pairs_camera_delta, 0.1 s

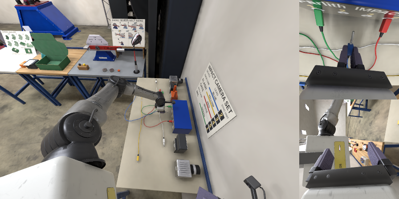R 140 267 285, -84 -28 46, 31 46 84, 94. L 107 98 932, 21 63 74, -14 77 -62, 13. Base. Head 69 52. Camera 1664, 0 -62 -78

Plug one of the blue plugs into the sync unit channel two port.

R: position x=+0 y=+0 z=+0 | L: position x=+19 y=-5 z=+21 rotation rx=+0.0 ry=-2.5 rz=-3.1 grip=-13 | base forward=+0 left=+0 turn_left=+0.0 | head pan=-0.1 tilt=+0.0
